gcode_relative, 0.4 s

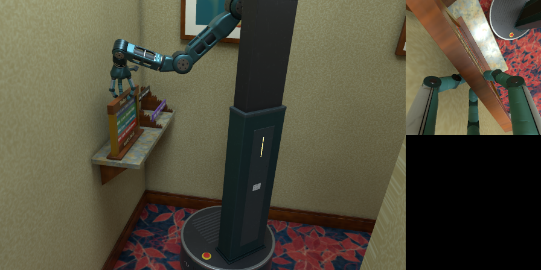R 316 457 1028, -1 0 -100, -98 20 1, 32, tips 0 -22 150, 27 15 153, -17 10 149. Base. Camera -1116 934 1529, 76 -50 -42, -53 -85 5

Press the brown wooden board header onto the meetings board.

G91 G1 X0.0 Y0.0 Z0.0 A0.0 B0.0 C0.0 S63.6
M100 (thumb) 0.0 -8.5 0.9
M100 (index) 10.7 5.7 2.3
M100 (middle) -9.5 5.4 1.8
